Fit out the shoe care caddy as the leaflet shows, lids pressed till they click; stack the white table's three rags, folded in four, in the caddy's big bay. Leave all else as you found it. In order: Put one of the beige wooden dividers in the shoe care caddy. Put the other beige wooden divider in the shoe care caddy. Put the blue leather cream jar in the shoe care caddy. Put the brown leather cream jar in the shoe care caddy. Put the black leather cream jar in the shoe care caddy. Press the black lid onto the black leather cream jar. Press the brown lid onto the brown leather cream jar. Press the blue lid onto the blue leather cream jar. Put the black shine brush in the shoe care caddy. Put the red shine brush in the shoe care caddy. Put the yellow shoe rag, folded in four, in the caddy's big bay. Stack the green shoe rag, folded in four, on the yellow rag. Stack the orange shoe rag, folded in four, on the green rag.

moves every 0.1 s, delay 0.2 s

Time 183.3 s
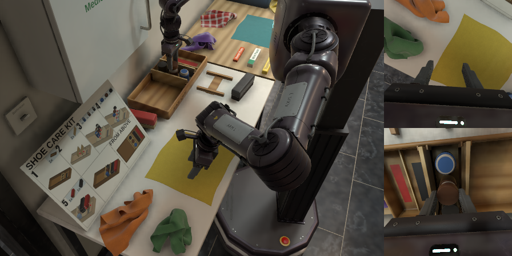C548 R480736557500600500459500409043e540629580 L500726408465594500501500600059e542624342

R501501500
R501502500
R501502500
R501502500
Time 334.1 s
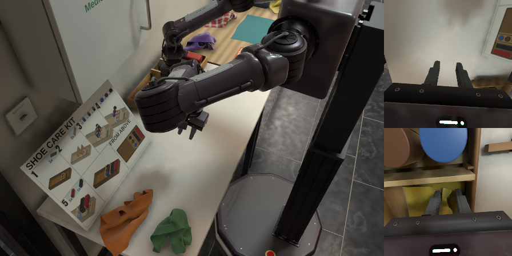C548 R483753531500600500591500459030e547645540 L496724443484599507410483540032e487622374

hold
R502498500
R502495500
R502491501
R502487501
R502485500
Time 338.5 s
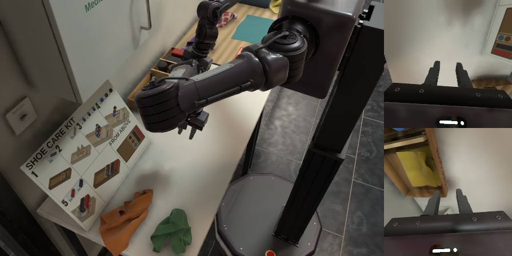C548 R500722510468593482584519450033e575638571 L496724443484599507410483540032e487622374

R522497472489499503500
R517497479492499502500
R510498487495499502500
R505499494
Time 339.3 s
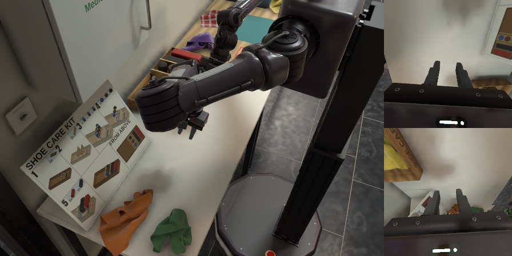C548 R512720492463585462585514449033e586642574 L496724443484599507410483540032e487622374

B500511504
B500522509
B499533515
B499543519
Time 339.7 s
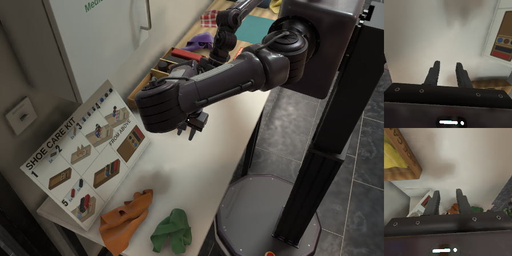C548 R511720490463585461585514450033e584642572 L495724440484598507410483539032e486622372

B499550522
B498554523
B498556524
B498555524
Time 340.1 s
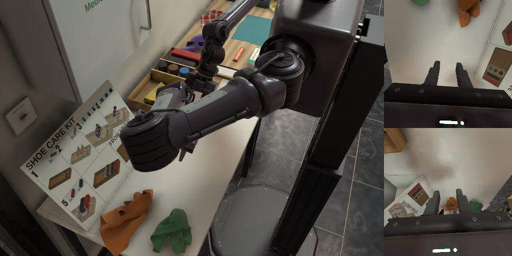C548 R499720465466585459588514455033e569642555 L486724415484599506407483534032e483622349

B498552523
B498547521
B499540518
B500530514
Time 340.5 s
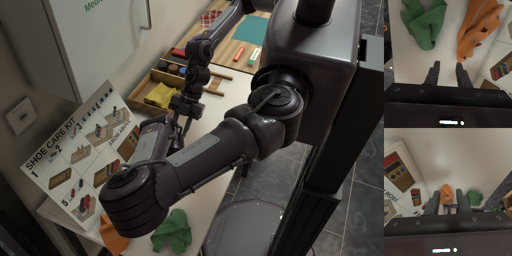C548 R488720436469585457591514462033e551642530 L479724385484599505405483527032e480622319

B500519509
B500508503
hold
hold
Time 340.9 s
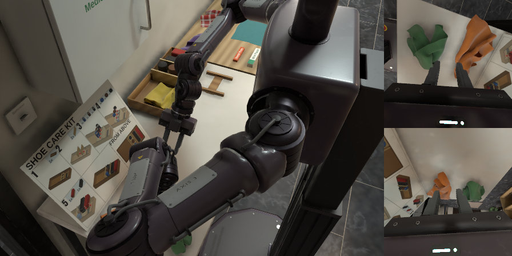C548 R483720421471585456593514465033e541642516 L475724370483599505404483523032e479622302

hold
hold
hold
hold
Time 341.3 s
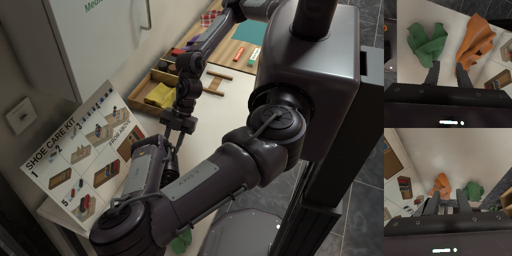C548 R483720423471585456593514465033e541642516 L476724372483598504404483524032e479622302

hold
hold
hold
B498507498
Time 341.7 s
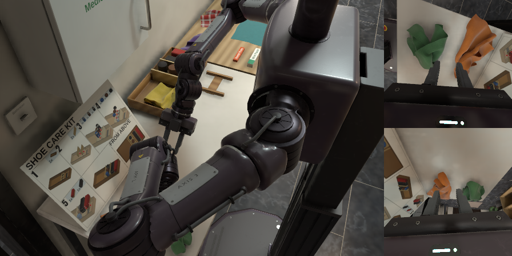C548 R483720422471585456593514465033e541642515 L476724371483599504404483524032e479622302

B495519493
B492532488
B489542484
B487549482
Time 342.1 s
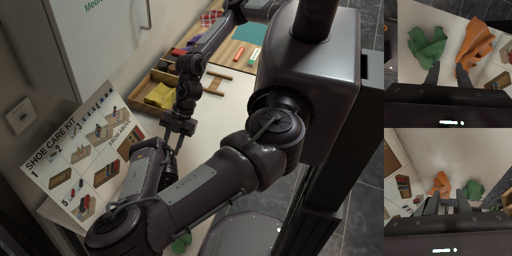C548 R483721419470585456592514463033e542642512 L475724368483599504405483525032e478622299

B486551481
B487548482
B489541485
B492531489
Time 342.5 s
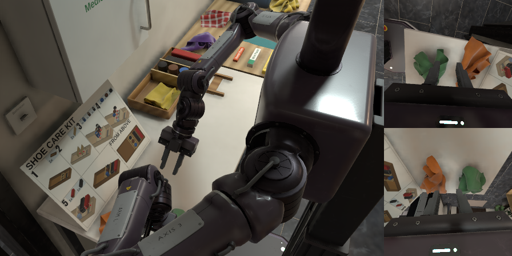C548 R483720400468585458590514459033e547642492 L472724349484598506406483530032e472622282

B496518493
hold
hold
hold
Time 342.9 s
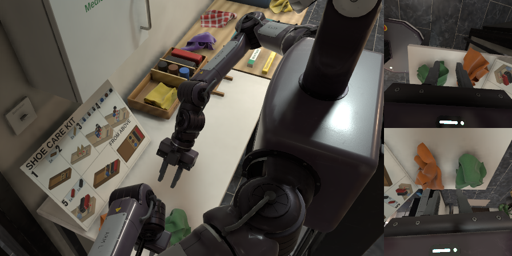C548 R482720390467585459589514456033e550642478 L470724340484598506407483533032e466622272

hold
hold
hold
hold
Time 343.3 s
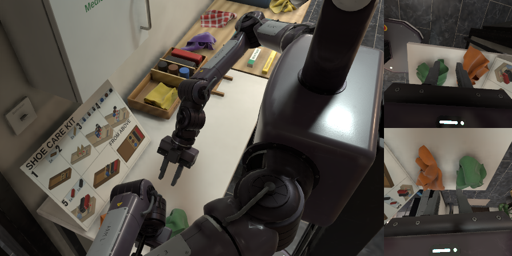C548 R483720392466585459589514456033e550642479 L470724342484599506407483533032e466622272

hold
hold
hold
hold
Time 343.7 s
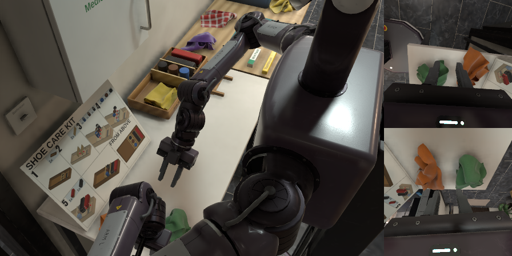C548 R482720391467585459589514456033e549642478 L470724341484599506407483533032e467622272

R502500499500501500500
R504502497501504498500 L501500500
R506504495502508497500 L501501501
R507506494502510496500 L501502502500501499500
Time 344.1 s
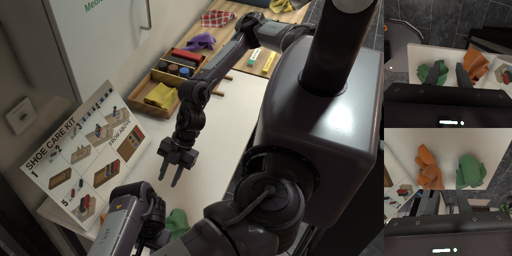C548 R483721391466585460588513454033e549642478 L470724341484599506407483533032e466622272

R509507493502512496500 L502504503500502498500
R509507492502513495500 L502506504500502497500
R510507491502513495500 L501507505500503497500
R509507493503513495500 L501508507501504497500
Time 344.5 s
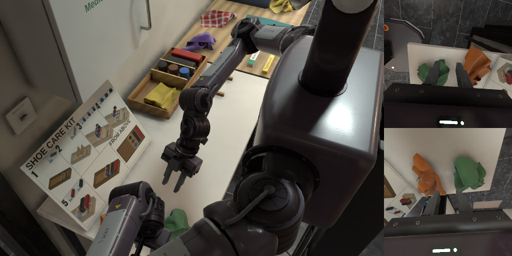C548 R486724388466588468580509441033e547646476 L470726342486599506407485535032e466623273

R510507493503513495500 L502509508501504496500
R510507492503513495500 L503510508500504496500
R510508492503513495500 L502510508500504496500
R510508493502513495500e485509483 L502510508500504496500
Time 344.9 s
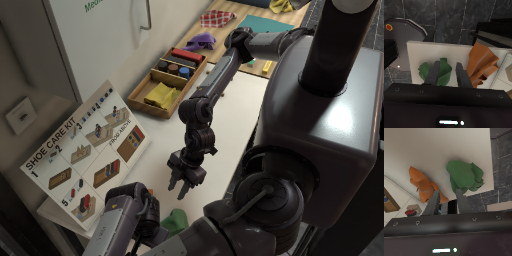C548 R490727385468592478567506426033e542650471 L470730345492599507409490540032e465624275

R510507493502513495500e486509482 L502510507500504496500
R510507492503513495500e486511479 L502509507500503496500
R511507492503513495500e487511478 L502507506500503497500
R511507492502513495500e485506478 L502505505501502498500
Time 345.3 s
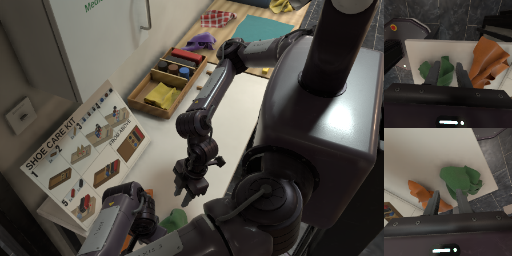C548 R494731381472595488551504414033e535655463 L471735349499600507411496546032e463627280

R510507492502512495500e481500480 L502504503500501498500
R509506493502510495500e483498482 L501503502500501499500
R507504496502509496500e487498486
R506502498e491496492
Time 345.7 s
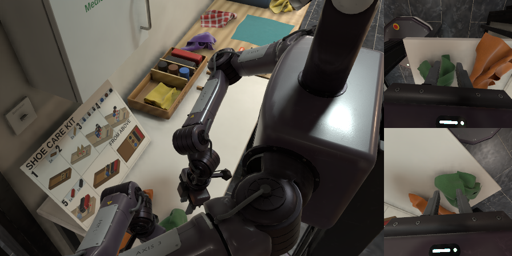C548 R498734377478597496534504406033e529658454 L471738351503600508412499548032e462628283

R504501499500502499500e494494497 L502499501
hold
hold
hold
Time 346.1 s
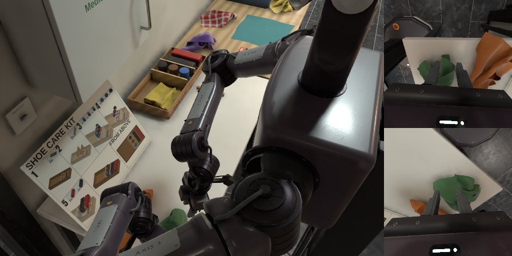C548 R499735377481598499528504404033e524657450 L471738351503600508412499548032e462628283

Re497496500 L500502500
R502499501 L499504500499499501497
R503499502501499500500e495492502 L497510500498498502507
R504499504501497500500e495490503 L495515500498497503505
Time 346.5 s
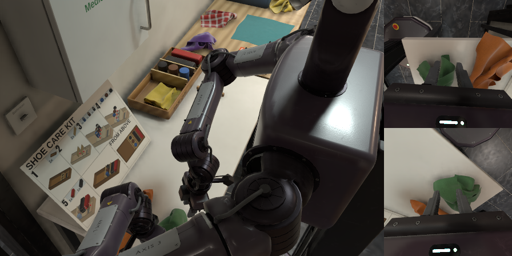C548 R499735377481598499528504404033e524656450 L471739351503600508412499548032e462629283

R506499505500496500500e497490506 L494518500497496504500
R508498507500496500500e499490508 L494518499497495504506
R509498509501495499500e501492508 L495515500498497504500
R509498508501494499500 L498513501499498502500
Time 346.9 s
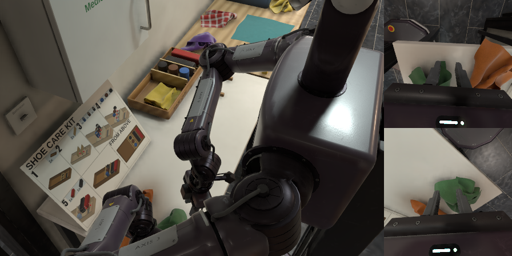C548 R501735378481598499532505405033e522652451 L468746351498600504410497543026e461632287

R509499508501494500500 L500512501499499501500
R509499508500494500500 L501510501
R509499508500494499500 L502508502
R509498509501495499500 L502506503
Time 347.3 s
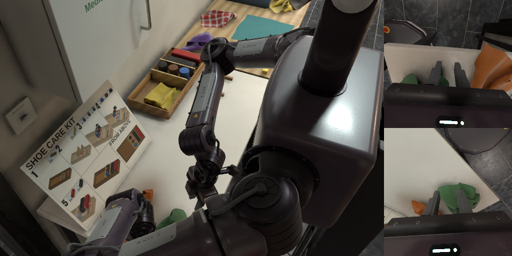C548 R505735382482598498540506409033e523650454 L467752351495600502409495541025e461636291

R509498508501495500500 L503503505
R508499507501495500500 L504501507
R507499506501496499500 L504501507
R505499504500497499500 L503501505
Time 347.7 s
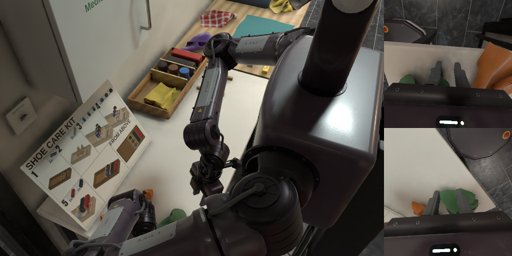C548 R508734385483598498548506413033e526648458 L468754352495600502409495541025e461638293

R503500502 L503500504
R502500501
hold
hold
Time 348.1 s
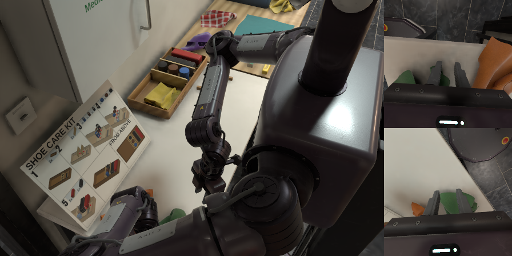C548 R509734387484599497551506414033e527648460 L469755355495600502409495541025e461639295

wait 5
R501499499 L500500499
hold
hold
hold
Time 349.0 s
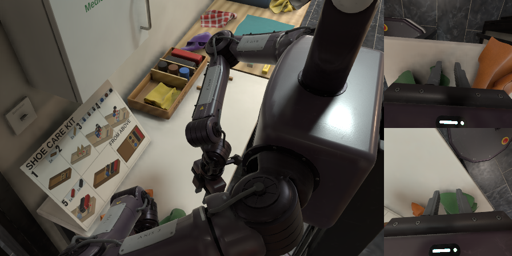C548 R510734387484599497551506414033e527648460 L468755354495600502409495541025e461639295

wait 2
L501500500
hold
L500500501
L496500502
L494499502
L493499502
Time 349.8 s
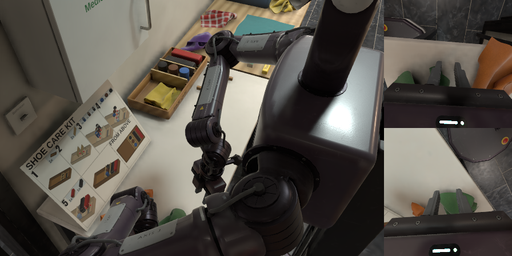C548 R510734387484599497551506414033e527648460 L468755355495600502409495541025e461639295

L493500502
L493500502
L493499502
L493499502
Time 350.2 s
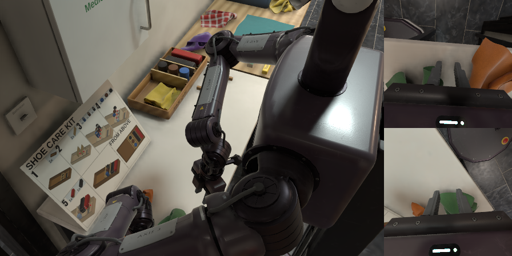C548 R510734387484599497551506414033e527648460 L465756355495600502409495541025e461639296

R501500500 L494499502
L494500502
L493500503
L493499503
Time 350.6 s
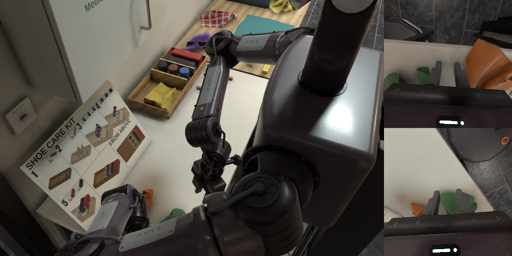C548 R510734387484599497551506414033e527648460 L461756356495600502409495541025e460639297

L495499501
hold
hold
L501499500
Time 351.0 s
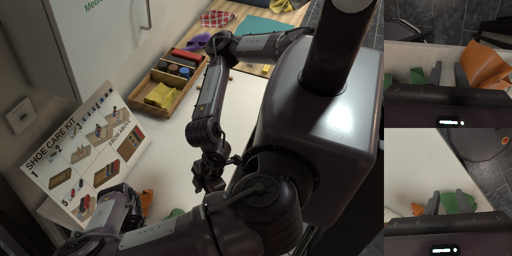C548 R510734387484599497551506414033e527648460 L458756357495600502409495541025e460639298

hold
L502499500
L505499499
L509498496
L513498494
L516498493
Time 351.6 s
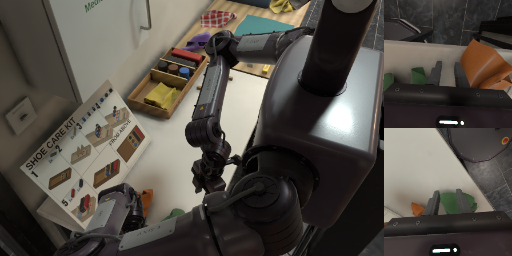C548 R510734387484599497551506414033e527648460 L459755357495600502409495541025e460639297

L516497493
L514498496501499500500
L511499499
L508500502500500500500
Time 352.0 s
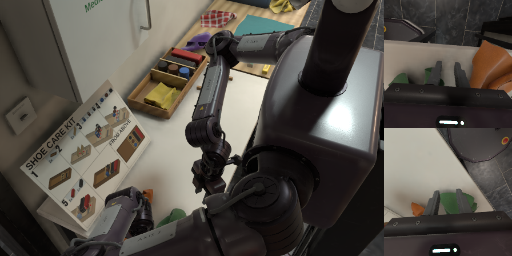C548 R510734387484599497551506414033e527648460 L466755354495600502409495541025e461639294

L506500504
L505500503
L504501502
L503502501
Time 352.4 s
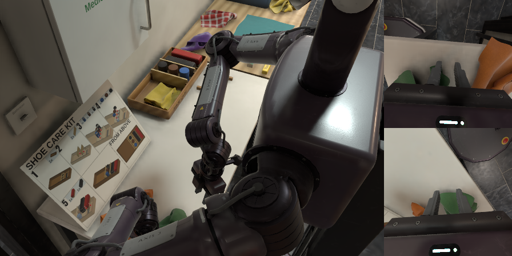C548 R510734387484599497551506414033e527648460 L469755355495600503409495540025e461640294

L501502501
hold
hold
hold
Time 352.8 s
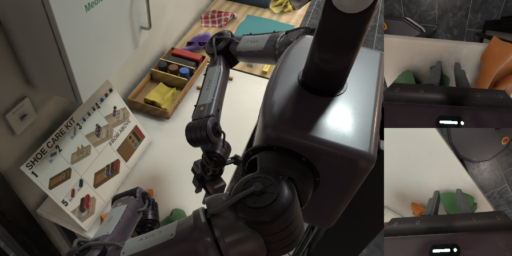C548 R510734387484599497551506414033e527648460 L469756355495600503409495540025e461641295

hold
hold
hold
L501500500
L501501500
L501502500
hold
L501502500
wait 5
L499502500
L496502501
L493502501
